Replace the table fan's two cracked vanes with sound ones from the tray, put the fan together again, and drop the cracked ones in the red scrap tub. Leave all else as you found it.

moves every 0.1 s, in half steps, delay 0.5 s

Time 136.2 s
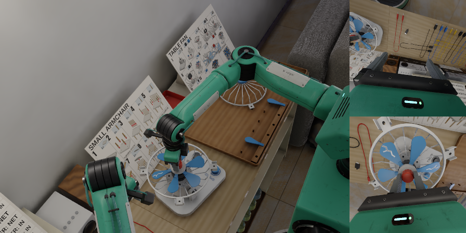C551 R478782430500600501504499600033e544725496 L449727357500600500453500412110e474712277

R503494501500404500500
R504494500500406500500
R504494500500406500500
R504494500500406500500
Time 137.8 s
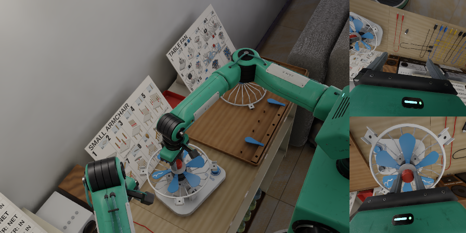C551 R478782430500600499462499408033e544728496 L449728357500600500453500412110e474712277

R504494500500446500500
R504494500500470500500
hold
hold
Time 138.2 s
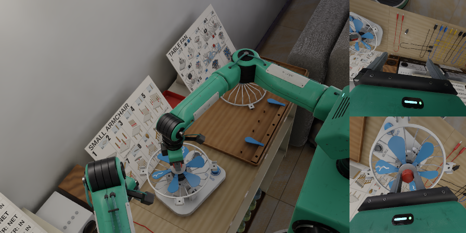C551 R478782430500600499529499404033e544728496 L449728357500600500453500412110e474712277

R504496500
R504498500500502500514
R504498500500502500511
hold
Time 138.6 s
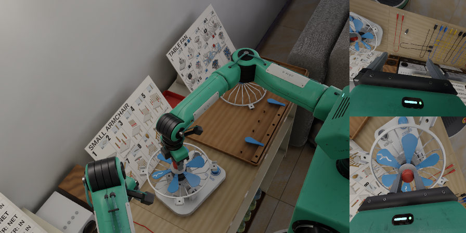C551 R478782430500600500552499415033e544728496 L449727357500600500453500412110e474712277

R501500502
hold
hold
R503498501500502500500
R504498500500512500500
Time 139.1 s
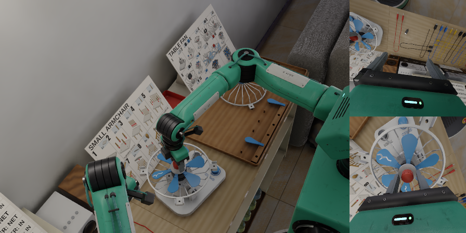C551 R478781430500600500552500415044e544728496 L449727357500600500453500412110e474712277

R504498500500528500500
R504498502500548500500
R504498502501566502500
R503498501501584502500
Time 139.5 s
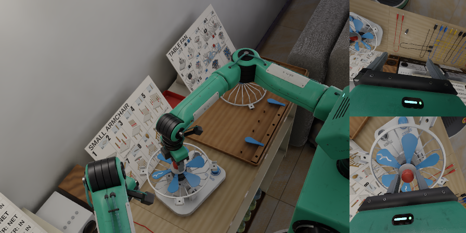C551 R478782430500600500552499414044e544728496 L449728357500600500453500412110e474713277

R503498501500598500500
R503498501500604500500
R503498501500604500500
R503498501498604501500
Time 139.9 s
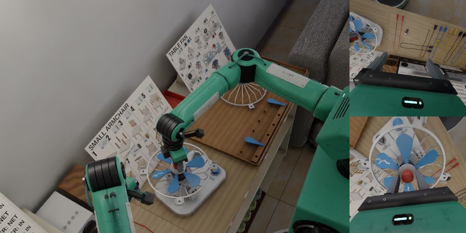C551 R478782430500600500528500404044e544728496 L449727357500600500453500412110e474713277

R503498501498604501500
R503498501500604500500
R503498501500604500500e499492498
R503498501500604500500
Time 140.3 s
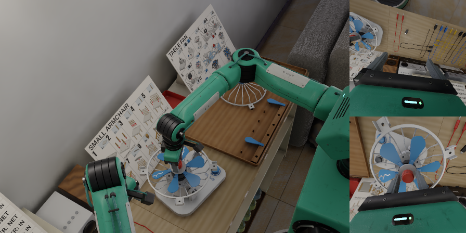C551 R478782430500600500458500409044e544727496 L449727357500600500453500412110e474713277

R503498501500604500500
R503500501500604500500
R503498501500604500500
R503498501500604500500
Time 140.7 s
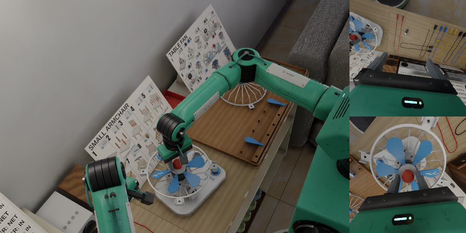C551 R478782430500600500407500463044e544727496 L449727357500600500453500412110e474713277

R503498501500606500500
R503498501501606502500
R503498501501604502500
R504498500500602500500
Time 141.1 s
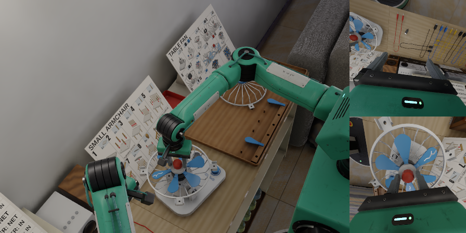C551 R478782430500600500407500538044e544726496 L449727357500600500453500412110e474713277

R504498500500604500500
R503498501500604500500
R501498502500606500500e498492497
R503498501500604500500
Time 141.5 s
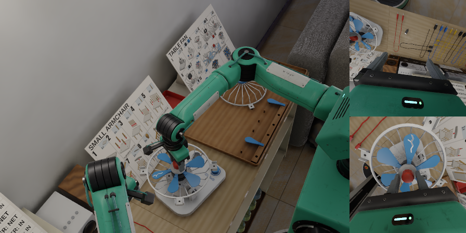C551 R478782430500600500460499592044e544726496 L449727357500600500453500412110e474713277

R503496501500604500500
R503498501500604500500
R503500501500606500500
R503500501500604500500
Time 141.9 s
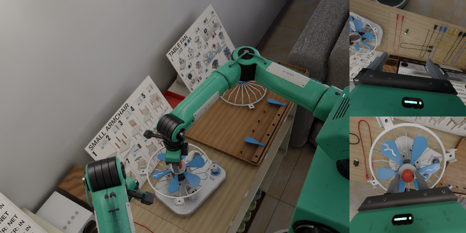C551 R478782430500600500534500594044e544725496 L449727357500600500453500412110e474713277

R503498501500602500500
R503498501500592500500
R503498501500578500500
R503496501500556500500
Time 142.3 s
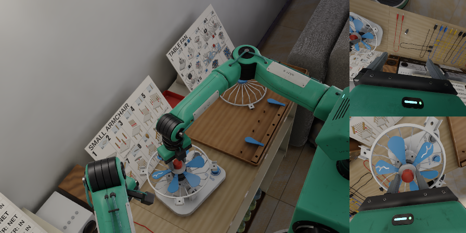C551 R478782430501600500585500552044e544724496 L449727357500600500453500412110e474713277

R503496501500540500500
R503498501500522500500
hold
hold
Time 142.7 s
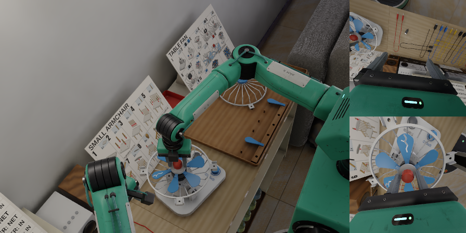C551 R478782430501600500598499481044e544723496 L449727357500600500453500412110e474713277

R503498501500498500460
R503498501501498502460
R503498501501500502464
hold
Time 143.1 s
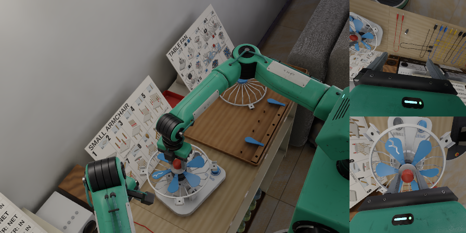C551 R478782430501600500587499451044e544723496 L449727357500600500453500412110e474713277

hold
hold
hold
hold
